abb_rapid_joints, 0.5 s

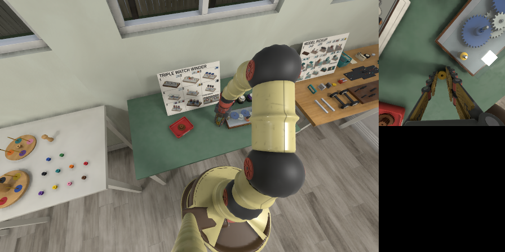R joints 8 13 42 98 0 27 -151, 512 -65 26, 0 0 -100, -60 -80 0, 23. Torso joints 254. Base. Camera 42 185 886, 47 -4 -88, -9 -100 0
MoveAbsJ [7.7,13.4,41.7,98.2,-0.1,26.6,-150.6], vmax, fine, tool0;
g_MoveTo 23.3;
Set_torso [253.7];
Set_base [0.0,0.0,0.0];

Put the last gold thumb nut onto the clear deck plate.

MoveAbsJ [7.9,9.3,39.3,100.0,-0.1,31.3,-150.7], vmax, fine, tool0;
g_MoveTo 17.8;
